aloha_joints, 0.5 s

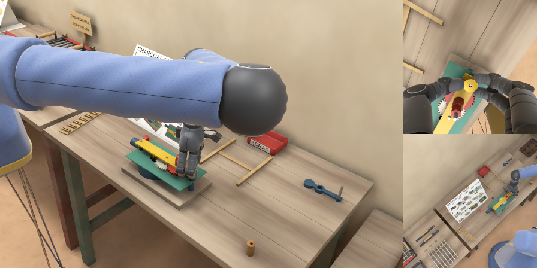R joints 101 61 -116 128 -74 -6 -58, 562 -352 98, 0 0 -100, -84 -55 0, 16, tips 0 -21 158, 15 17 159, -15 17 160. Torso joints 757. Base. Camera -59 -1086 889, 55 62 -56, 76 -65 4
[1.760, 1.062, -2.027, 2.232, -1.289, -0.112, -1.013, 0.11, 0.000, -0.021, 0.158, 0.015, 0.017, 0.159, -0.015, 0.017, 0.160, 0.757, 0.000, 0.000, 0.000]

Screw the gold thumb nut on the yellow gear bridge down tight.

[1.761, 1.070, -2.003, 2.235, -1.308, -0.094, -0.069, 0.00, 0.000, -0.016, 0.156, 0.015, 0.013, 0.158, -0.015, 0.012, 0.158, 0.748, 0.000, 0.000, 0.000]
